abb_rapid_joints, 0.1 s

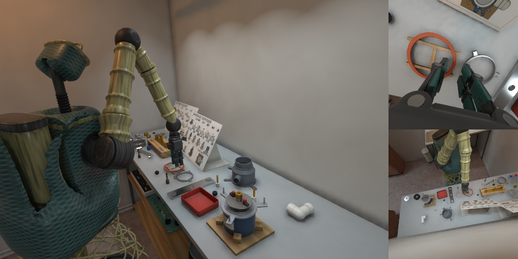R joints 151 -12 -5 137 43 -19 -9, 502 -215 69, 0 0 -100, -51 -86 0, 32. Torso joints 530. Base. Camera -473 -921 667, 82 48 -32, 49 -87 -7
MoveAbsJ [151.1,-12.0,-4.9,137.4,43.0,-18.9,-8.9], vmax, fine, tool0;
g_MoveTo 31.9;
Set_torso [530.3];
Set_base [0.0,0.0,0.0];

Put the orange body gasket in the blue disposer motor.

MoveAbsJ [148.7,-10.5,-4.1,137.1,43.5,-16.2,-9.4], vmax, fine, tool0;
